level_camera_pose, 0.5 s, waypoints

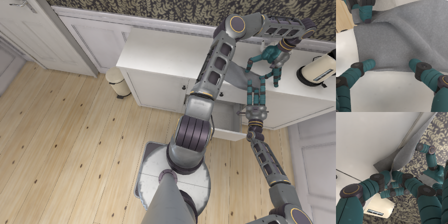R 652 873 505, 27 0 96, -52 -85 14, 0, tips 0 -16 232, 37 139 226, 0 10 236, -37 125 232. L 656 839 647, -13 99 -3, -87 -10 48, 85, tips 0 58 232, 37 -161 210, 0 -55 234, -37 -164 206. Camera 1733, 0 93 37, 100 0 0
R663718376527500596448415514000t500500500i500500500m500500500r500500500 L664710412487599497413490548085t500500500i500500500m500500500r500500500

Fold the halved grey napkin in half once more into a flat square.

R661717371526499596448415514000t500522490i500503497m500463480 L664710412487599497413490548087i500496496m500499501r500500501
